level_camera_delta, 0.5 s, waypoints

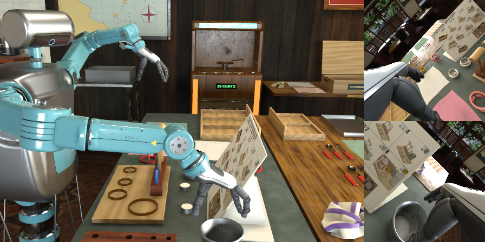R 95 449 736, 1 100 4, 100 -2 8, 96, tips 15 -12 123, 21 102 125, 4 106 125. L -131 248 1484, 0 100 0, -99 0 16, 96, tips 15 12 123, 21 -106 124, 4 -106 125. Base. Camera 601, 0 28 96, 100 -1 0

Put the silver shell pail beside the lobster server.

R509525495496498502500t500500500i500504499m500500500 L500500500 B500500500
